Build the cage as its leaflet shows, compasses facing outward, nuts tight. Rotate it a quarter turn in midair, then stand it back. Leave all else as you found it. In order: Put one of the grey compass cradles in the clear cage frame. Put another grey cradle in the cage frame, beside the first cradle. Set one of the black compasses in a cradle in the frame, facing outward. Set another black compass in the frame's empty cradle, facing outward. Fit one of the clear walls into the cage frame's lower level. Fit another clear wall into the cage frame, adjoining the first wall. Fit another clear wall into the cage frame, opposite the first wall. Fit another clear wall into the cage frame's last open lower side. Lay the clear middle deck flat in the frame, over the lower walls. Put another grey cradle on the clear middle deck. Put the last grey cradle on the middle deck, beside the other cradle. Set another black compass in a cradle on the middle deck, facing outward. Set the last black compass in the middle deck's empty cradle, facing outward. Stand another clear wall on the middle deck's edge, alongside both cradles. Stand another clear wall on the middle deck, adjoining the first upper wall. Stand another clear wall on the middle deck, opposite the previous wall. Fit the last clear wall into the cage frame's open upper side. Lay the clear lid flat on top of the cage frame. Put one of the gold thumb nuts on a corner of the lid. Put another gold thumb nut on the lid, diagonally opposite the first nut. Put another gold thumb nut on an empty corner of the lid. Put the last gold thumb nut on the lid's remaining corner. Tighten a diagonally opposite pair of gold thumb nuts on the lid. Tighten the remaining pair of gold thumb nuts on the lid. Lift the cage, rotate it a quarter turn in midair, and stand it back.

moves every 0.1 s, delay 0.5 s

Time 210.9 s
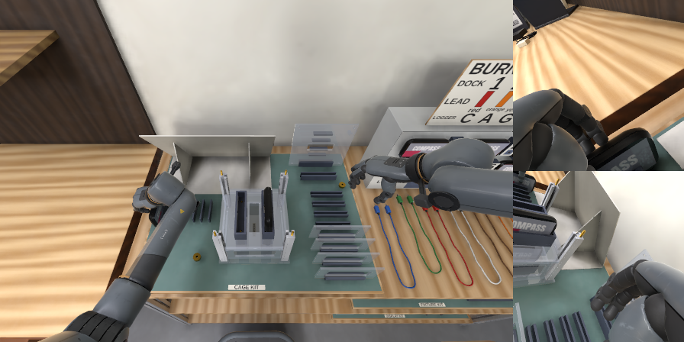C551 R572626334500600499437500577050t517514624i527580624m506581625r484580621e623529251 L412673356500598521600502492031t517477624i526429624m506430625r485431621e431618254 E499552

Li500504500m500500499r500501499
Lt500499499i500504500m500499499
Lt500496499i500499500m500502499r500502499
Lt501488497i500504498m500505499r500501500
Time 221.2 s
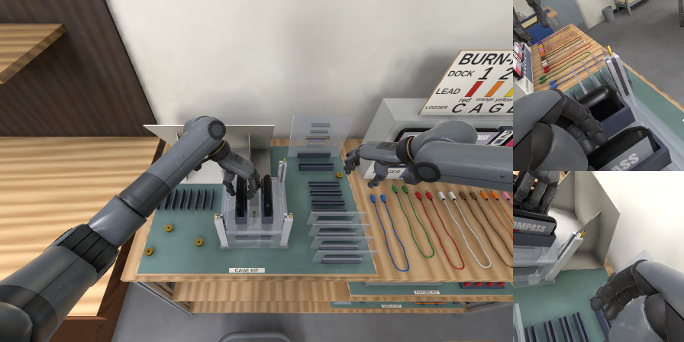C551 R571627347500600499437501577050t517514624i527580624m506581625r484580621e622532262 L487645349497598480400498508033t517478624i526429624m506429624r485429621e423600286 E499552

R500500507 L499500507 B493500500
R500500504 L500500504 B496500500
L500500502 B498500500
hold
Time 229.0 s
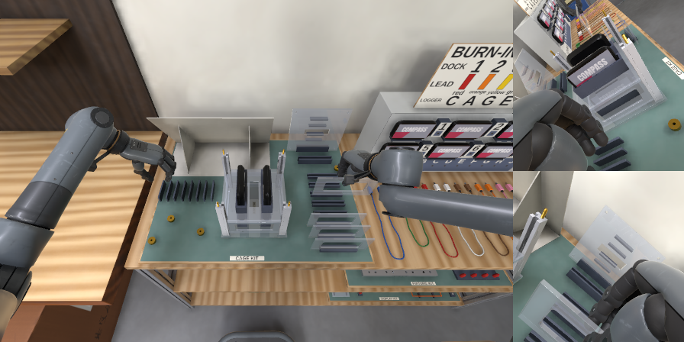C551 R563632350499600503493497600001t517536623i524554625m506553623r487551621e622550263 L426638358500600500401500483033t517478624i526429624m506429624r485429621e397595270 E499552

R452501520e472520540
R452501520501499500500
R452501519
R452501519500499500500
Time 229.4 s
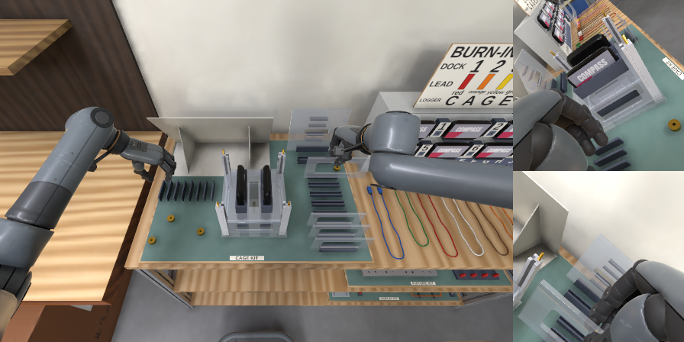C551 R552617355499600502492498600001t517536623i524554625m506553624r487551621e620547271 L425637358500600500401500483033t517478624i526429624m506429624r485429621e396595270 E499552

R452501520500498500500
R453501520e461507526
R456501518501498501500e462504522
R459501516500498501500e463504518
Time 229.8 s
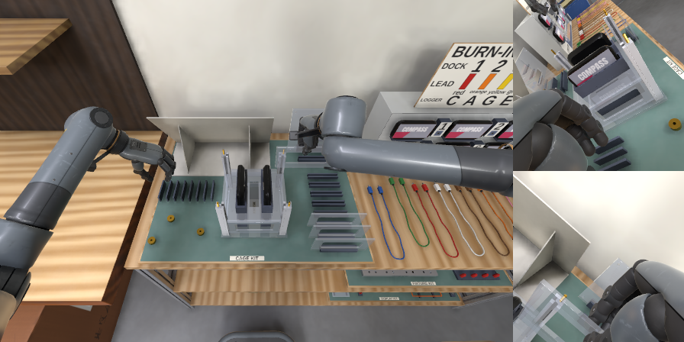C551 R531617364500600502492498600001t517536623i524554625m506554624r487551621e608555288 L425637358500600500402500482033t517478624i526429624m506429624r485429621e396595269 E499552

R468501513e470503513
R478500509501499500500
R490500504
hold
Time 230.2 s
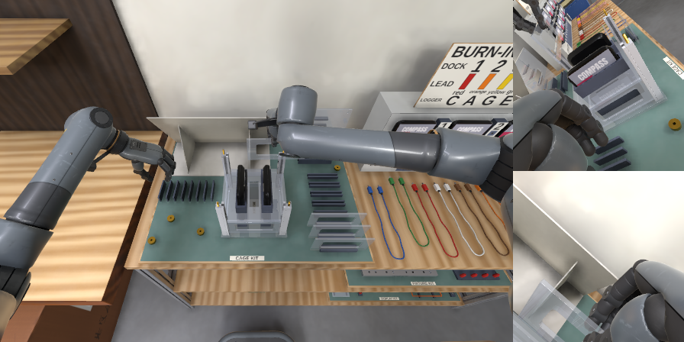C551 R511617374500600502490498599001t517536623i524554625m506554624r487551621e591561301 L425637358500600500402500482033t517478624i526429624m506429624r485429621e396595269 E499552

hold
hold
hold
R501504502500502501500 L500500500
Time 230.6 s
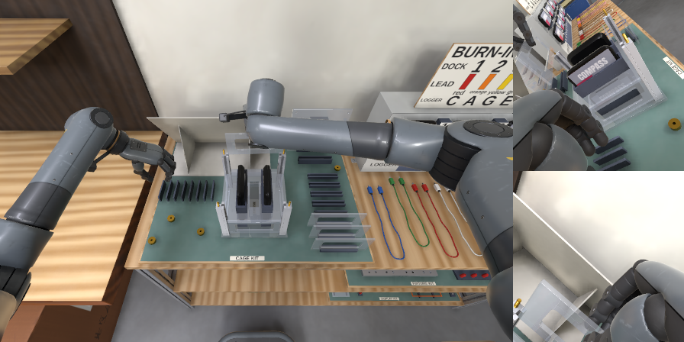C551 R496618380500600502488498599001t517536623i524554625m506554624r487551621e578562308 L426637358500600500402500482033t517478624i526429624m506429624r485429621e397595269 E499552

R502507503500503501500
R502505501
R501502500
hold
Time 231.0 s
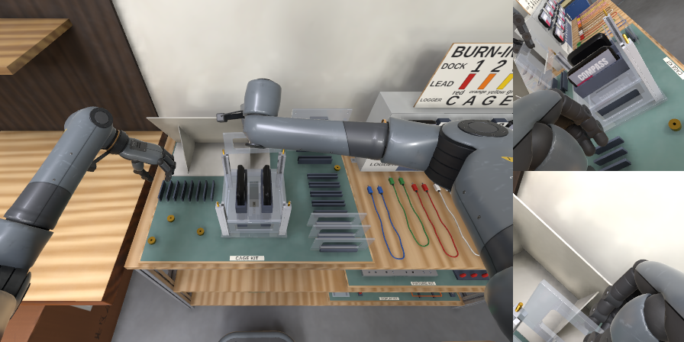C551 R495618380500600502487498599001t517536623i524554625m506554624r487551621e577562308 L425637358500600500402500482033t517478624i526429624m506429624r485429621e396595269 E499552

hold
R499500500
R499501500500501500500
R499503500
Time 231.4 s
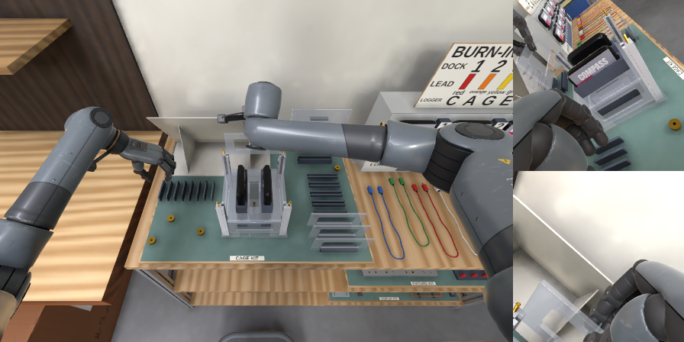C551 R496620381499600502490498599001t517536623i524554625m506554624r487551621e577563307 L426637358500600500402500482033t517478624i526429624m506429624r485429621e397595269 E499552

R500505499
R500505499
R500504500
R500502500
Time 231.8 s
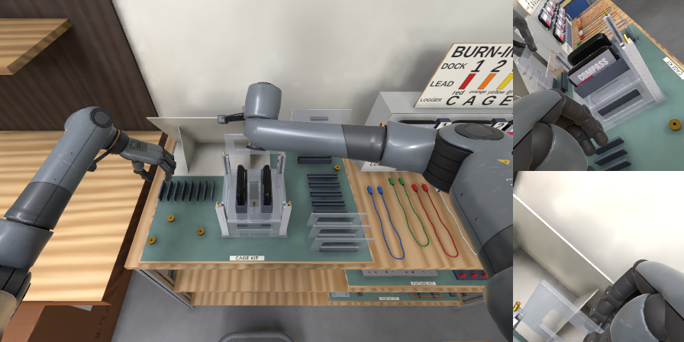C551 R496620381499600502490497599001t517536623i524554625m506554624r487551621e577563308 L426637358500600500402500482033t517478624i526429624m506429624r485429621e396595269 E499552

Rt503517494i499488495m500498500r500497498
hold
hold
R500511500
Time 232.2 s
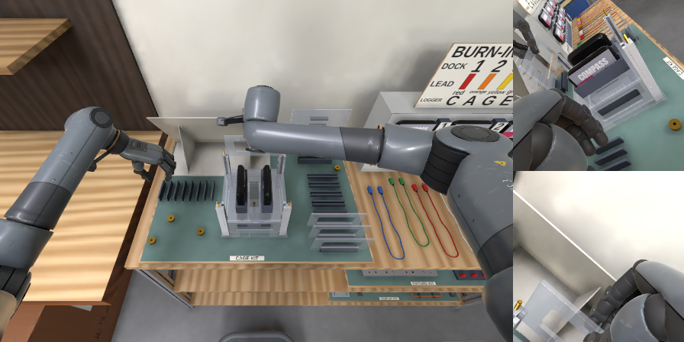C551 R496622381499600502491498600001t517536623i524554625m506554624r487551621e576564307 L426637358500600500402500482033t517478624i526429624m506429624r485429621e397595269 E499552

R500523499
R500530499
R501532500e495512497
R500529500
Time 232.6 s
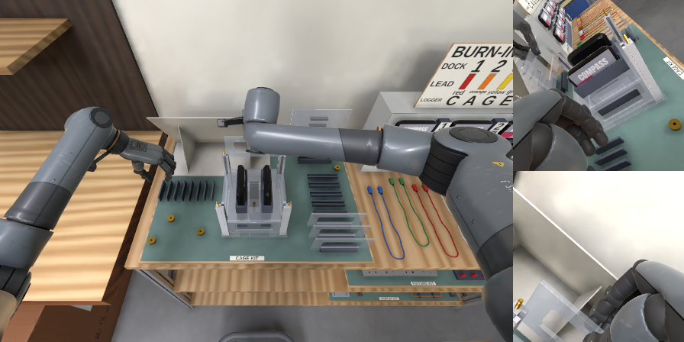C551 R496623381499600502491498600001t517536623i524554625m506554624r487551620e576565307 L426637358500600500402500482033t517478624i526429624m506429624r485429621e397595269 E499552

R500523499r500498499
R500515499
R501511499
hold
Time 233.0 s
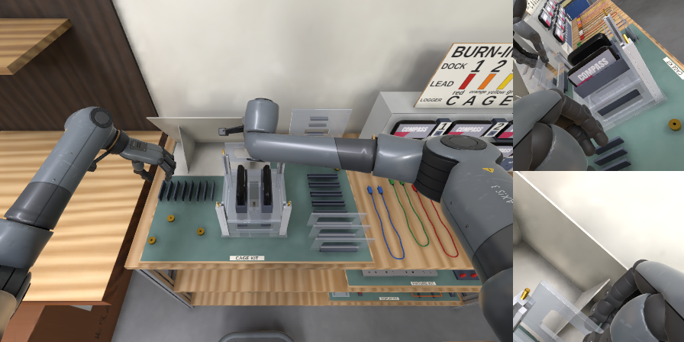C551 R496631381499600502491498600001t517536623i524554625m506553624r487551620e575569307 L426637358500600500402500482033t517478624i526429624m506429624r485429621e396595269 E499552

R500501500
hold
hold
R500501500t502513495i499491496r500499499
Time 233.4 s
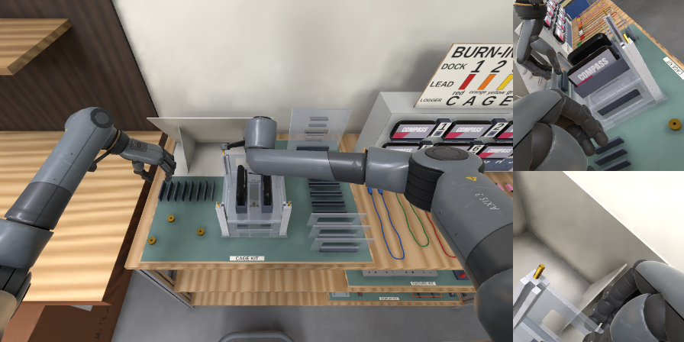C551 R496642380499600502491498600001t517536623i524554625m506554624r487552620e572573305 L425638358500600500402500482033t517478624i526429624m506429624r485429621e397595269 E499552

Rt501505499i500497499m500499500r500499500
Rt500499500i500501500m500501500r500501500
Rt500499500i500501500m500502500r500501500
Rt500498500i500502500m500502500r500502500
Rt500498500i500502500m500503500r500503500
R500500500500499500500t500494500i501507500m500507500r499508500
Ri501507500m500508500r499509500
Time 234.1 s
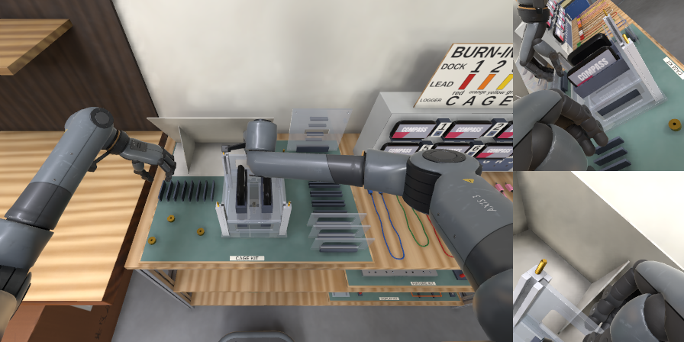C551 R496643381499600503491497600002t517536623i524555625m506554625r487552621e572574305 L425637358500600500402500482033t517478624i526429624m506429624r485429621e397595269 E499552

Rt500497500r499508500
hold
Rt500501500
hold
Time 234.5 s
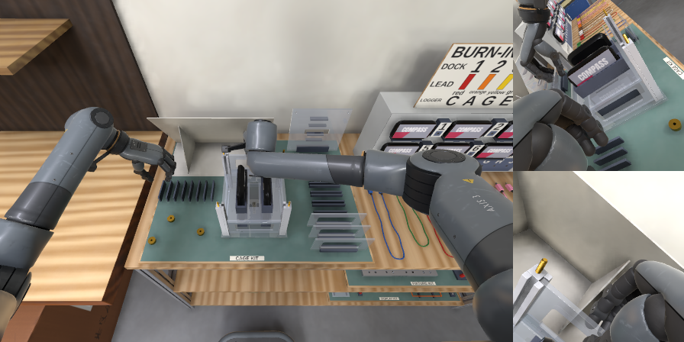C551 R496643380499600502491497600008t517533623i524557625m506557625r487555621e572574305 L426637358500600500402500482033t517478624i526429624m506429624r485429621e397595269 E499552

hold
hold
R500498500
R500488500
R502478499
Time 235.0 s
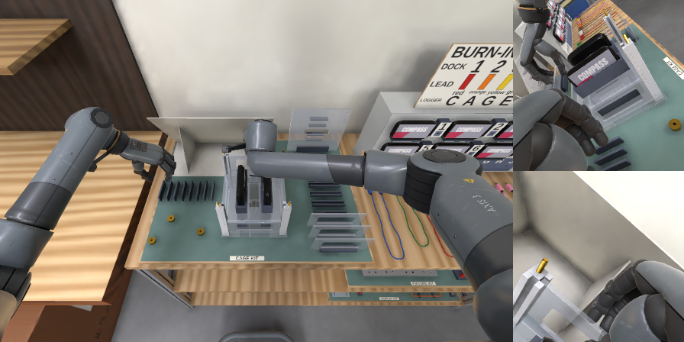C551 R496643380499600502490497599018t517529623i525564625m506564625r486564620e572574305 L426637358500600500402500482033t517478624i526429624m506429624r485429621e397595269 E499552

R511472494
R523472486e531483495
R535484479500501500500e539486488
R544498475
R547507473
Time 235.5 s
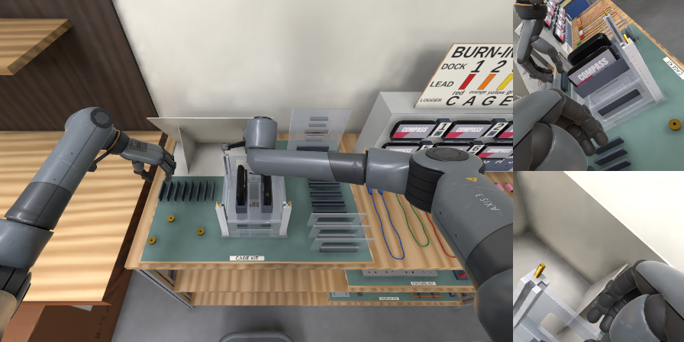C551 R496640381499600503490497599018t517530623i525564625m506564625r486564620e573573305 L425637358500600500402500482033t517478624i526429624m506429624r485429621e397595269 E499552

R547509472
R546511472499500499500e538492471
R546511473499501499500e535489470
R545511473e533489467
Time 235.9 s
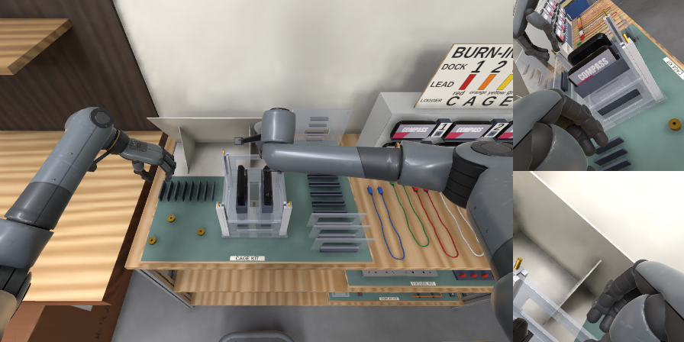C551 R507631374499600503491497600017t517530623i525564625m506564625r486564620e585568303 L426638358500600500402500482033t517478624i526429624m506429624r485429621e397595269 E499552

R546511472e531486465
R546510473500500499500
R546511473
R543514474
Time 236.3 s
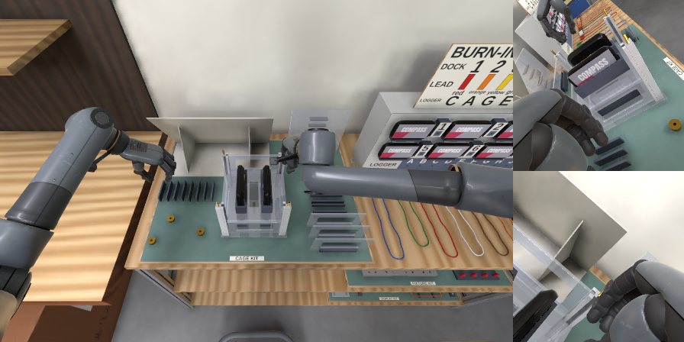C551 R527635361499600503491497600017t517530623i525564625m506564625r486564620e603566290 L425638358500600500402500482033t517478624i526429624m506429624r485429621e396595269 E499552

R540519476500501500500
R530528482
R520535489
R509532496
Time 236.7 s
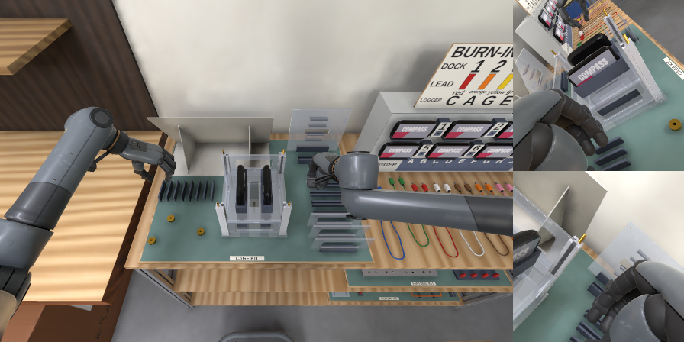C551 R547639349500600503492497600017t517530623i525564625m506564625r486564620e616560275 L425637358500600500402500482033t517478624i526429624m506429624r485429621e396595269 E499552

R503524499e496513504
R500513500
hold
hold
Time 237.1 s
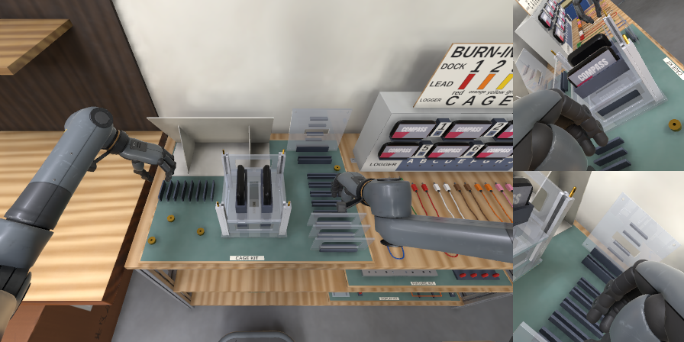C551 R562649340500600503493497600017t517530623i525564625m506564625r486564620e622557262 L425637358500600500402500482033t517478624i526429624m506429624r485429621e396595270 E499552

hold
R500507500
R501515501
R501519500
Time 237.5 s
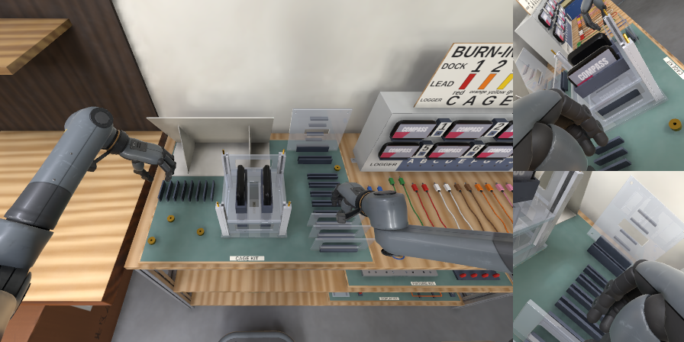C551 R563658339500600503492497600017t517530623i525564625m506564625r486564620e621562262 L425637358500600500402500482033t517478624i526429624m506429624r485429621e396595269 E499552

R501519500
R500517499
R500513499
R500507500
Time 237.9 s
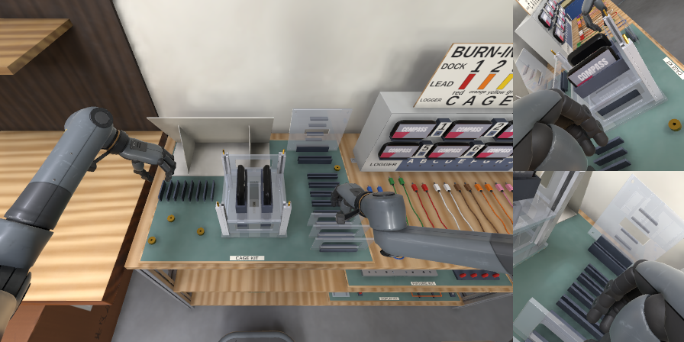C551 R563660339500600503493497600017t517530623i525564625m506564625r486564620e621563262 L425637358500600500402500482033t517478624i526429624m506429624r485429621e396595269 E499552

hold
hold
Rt500502500i500497500m500497500r500498500
Rt500504500i499495500m500495500r500496500
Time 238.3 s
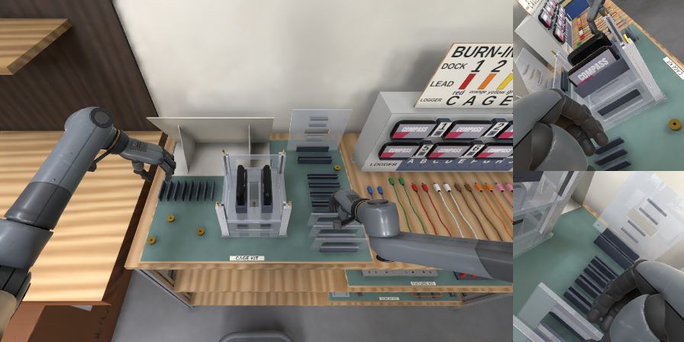C551 R563667339500600503492497600017t517530623i525564625m506564625r486564620e620569262 L425637358500600500402500482033t517478624i526429624m506429624r485429621e396595269 E499552

Ri499494500m500495500
Rt500503501i499494500m500495500r500496500
Rt500503501i499494500m500495500r500496500
Rt500504500i499494500m500495500r500496500
Rt500504500i500496500m500495500r500496500
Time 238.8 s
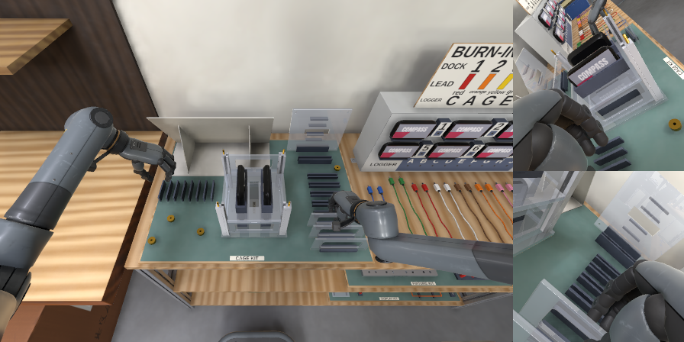C551 R563669339500600503492497600016t517530623i525563625m506563625r486564620e619570263 L425637358500600500402500482033t517478624i526429624m506429624r485429621e396595269 E499552

Rt500508498i500495498m500499499r501492500
Rt501516495i499491496m500498498
Rt502521491i499488494m500497497
Rm500496498r500497499
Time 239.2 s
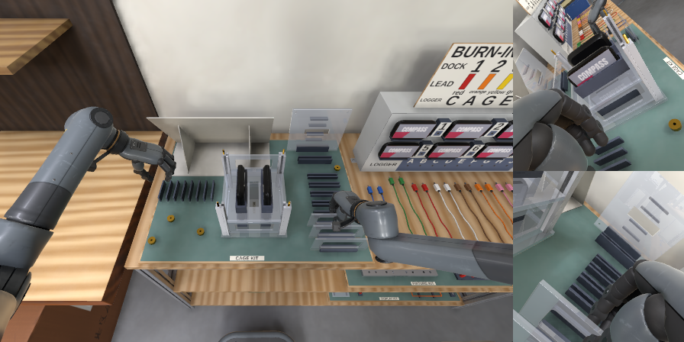C551 R563668339500600503492497600006t517534624i524556625m506557625r486559621e619570263 L425637358500600500402500482033t517478624i526429624m506429624r485429621e396595269 E499552

Rt503521492i499486495m500495498
Rr500496498
hold
hold
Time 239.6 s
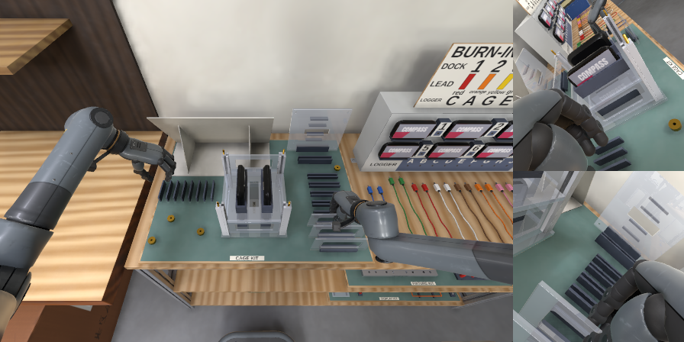C551 R563668339500600503492497600002t517536624i524554625m506554624r487552621e619570263 L426637358500600500402500482033t517478624i526429624m506429624r485429621e397595269 E499552

hold
R500489500
R500476500
R500462500
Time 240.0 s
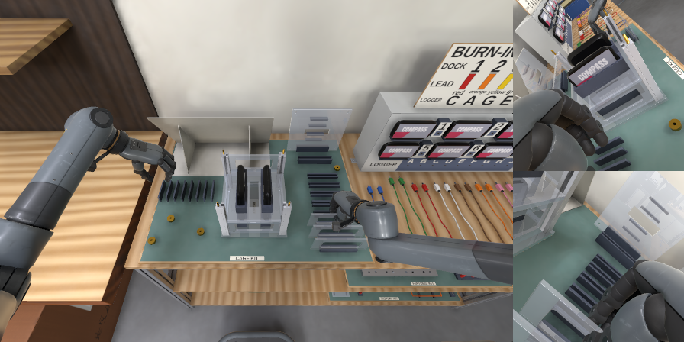C551 R563669339500600503492497600001t517537624i524554625m506553624r487552621e619570263 L425637358500600500402500482033t517478624i526429624m506429624r485429621e396595269 E499552

R500453500e508465498
R500448500
R499446500
R499447500499499500500
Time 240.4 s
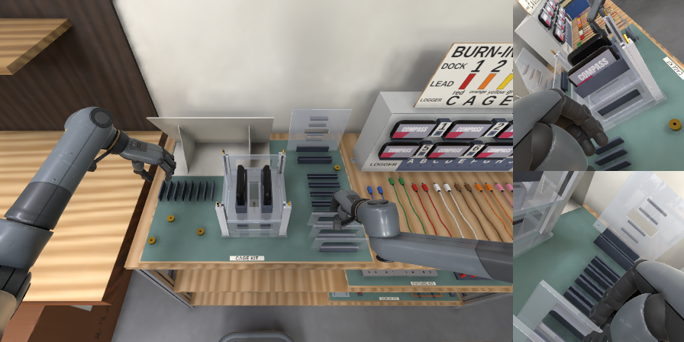C551 R563665339499600503493497600001t517536624i524554625m506553624r487551621e619569262 L425637358500600500402500482033t517478624i526429624m506429624r485429621e396595269 E499552

R497447501499498500500
R489449502500494500500
R478454503500489500500
R466468505500483500500
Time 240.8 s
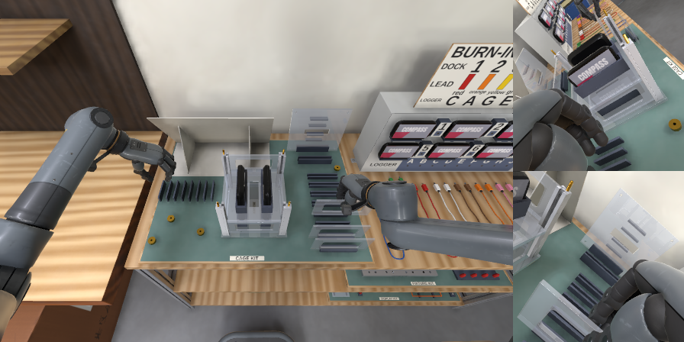C551 R564645339499600503493497600001t517536624i524554626m506553624r487551621e623555261 L425637358500600500402500482033t517478624i526429624m506429624r485429621e396595269 E499552

R457482507500478499500
R452492509500476500500e490510531
R452499509500476500500e488511534
R452501508500476500500e484510536
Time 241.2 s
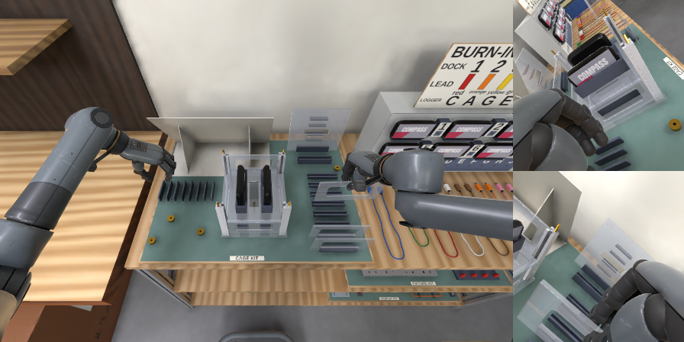C551 R560623340499600503486497599001t517536624i524554626m506553624r487551621e624541257 L425637358500600500402500482033t517478624i526429624m506429624r485429621e396595269 E499552

R452500507500476500500
R452500506500475500500
R453500507500475500500i499486494m500497499r500498499
R454500508500476500500
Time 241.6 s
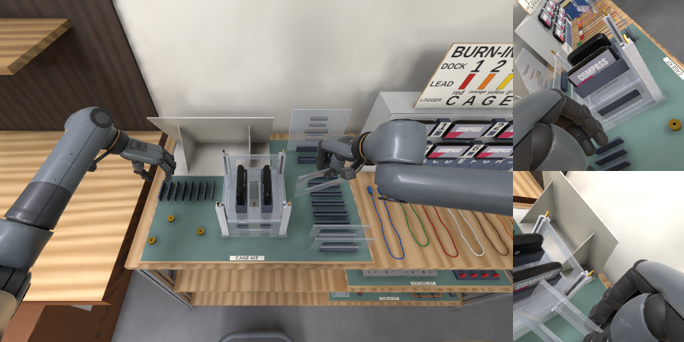C551 R541616343498600502455497589001t517536624i524554626m506553624r487551621e622541265 L425637358500600500402500482033t517478624i526429624m506429624r485429621e396595269 E499552

R453500508500476501500
R453501507500475501500
R454501507500476500500
R455500507500476500500
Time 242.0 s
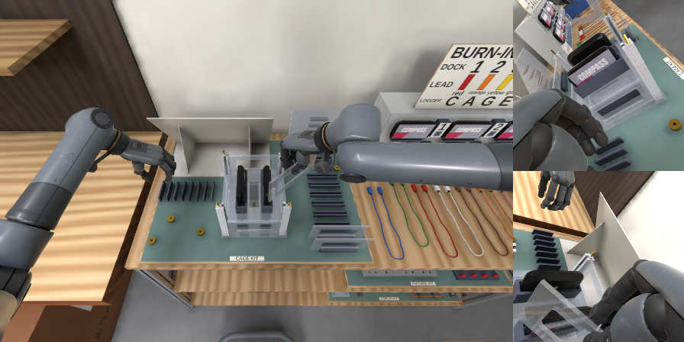C551 R520617347498600501425498566001t517536624i524554626m506553624r487551621e614546281 L425638358500600500402500482033t517478624i526429624m506429624r485429621e397595269 E499552

R455500507500476500500
R459500507500478500500
R465500505501481500500
R474499503501486501500
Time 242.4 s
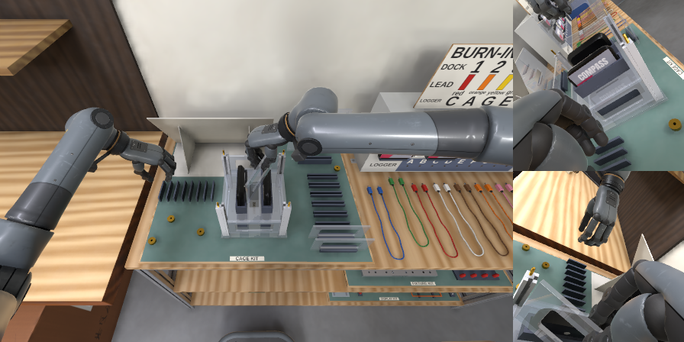C551 R500618350497600499406498535001t517536624i524554625m506553624r487552621e600546297 L425638358500600500402500482033t517478624i526429624m506429624r485429621e397595269 E499552

R483499502500490501500
R492500501500495500500
hold
hold
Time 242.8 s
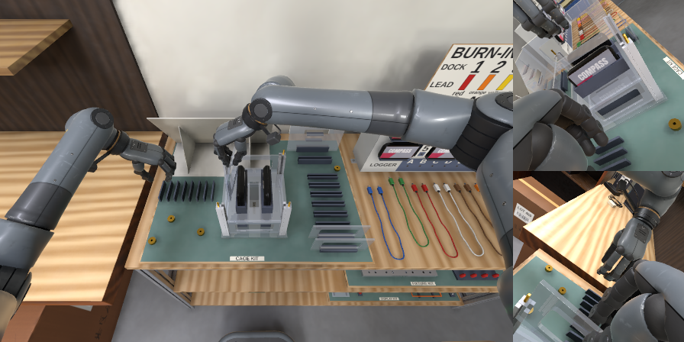C551 R482618354498600498400498501001t517536624i524554625m506553624r487552621e581551308 L426638358500600500402500482033t517478624i526429624m506429624r485429621e397595269 E499552

hold
hold
hold
R498504499500501501500
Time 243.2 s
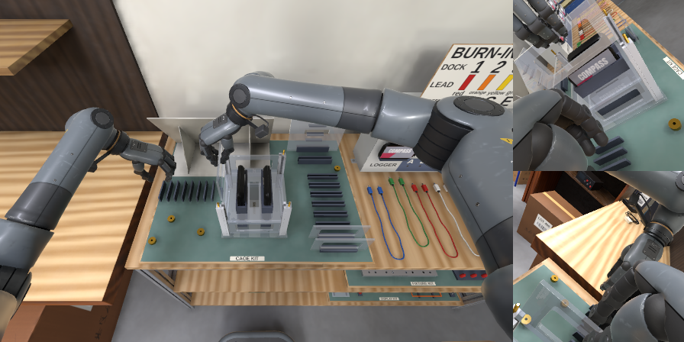C551 R475618355498600498401498489001t517536624i524554625m506553624r487552621e571555311 L426638358500600500402500482033t517478624i526429624m506429624r485429621e397595269 E499552

R498508498501503502500e502501500
R499506498
hold
hold
hold
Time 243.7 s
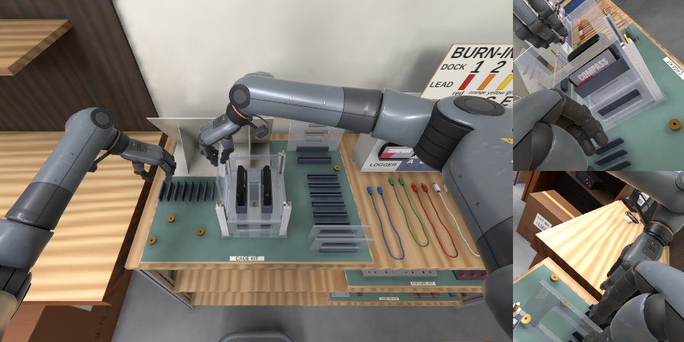C551 R475618355498600498401498489001t517536624i524554625m506553624r487552621e571555311 L426638358500600500402500482033t517478624i526429624m506429624r485429621e397595269 E499552

R500503500
R500506500
R500507500
R500506500
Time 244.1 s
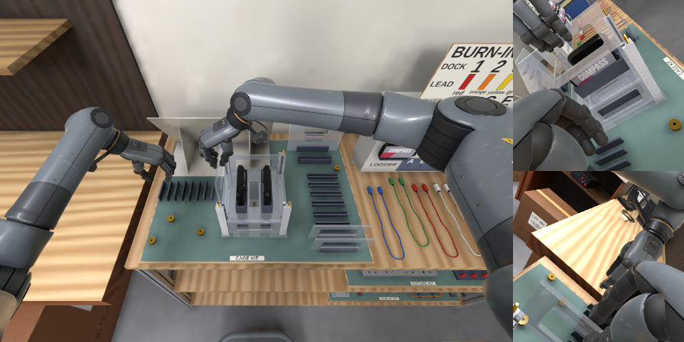C551 R474620354496600499400496491001t517536624i524554625m506553624r487552621e571554311 L425637358500600500402500482033t517478624i526429624m506429624r485429621e397595269 E499552

hold
hold
hold
R500511499
R501523499
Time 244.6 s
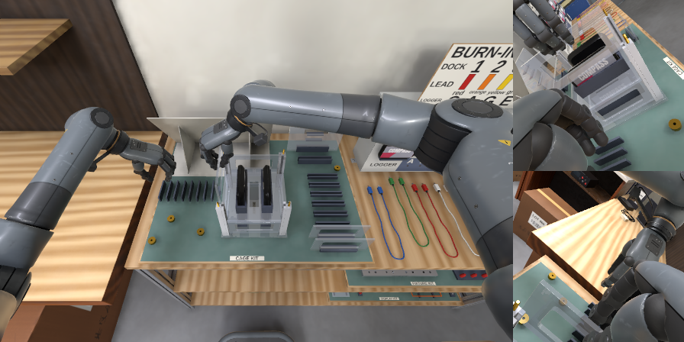C551 R474622354496600499400496491001t517537624i524554625m506553624r487552621e571556311 L426637358500600500402500482033t517478624i526429624m506429624r485429621e397595269 E499552

R501531499
R500533500e493515498
R500529500t504520493m500497499r500497498e492512499
R500522500
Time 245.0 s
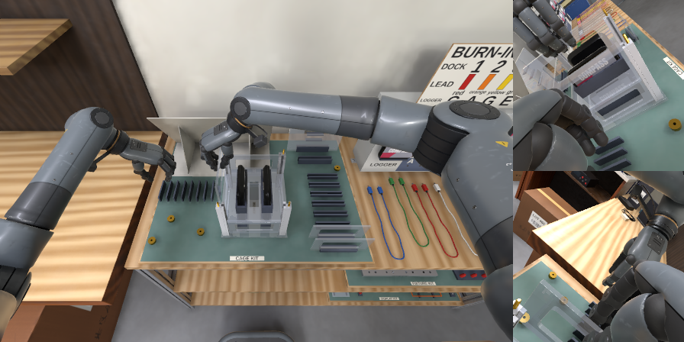C551 R474623354496600499400496491001t517537624i524554625m506553624r487552621e571556311 L425638358500600500402500482033t517478624i526429624m506429624r485429621e397595269 E499552

R500516499
R501511499
R501506500
R500502500
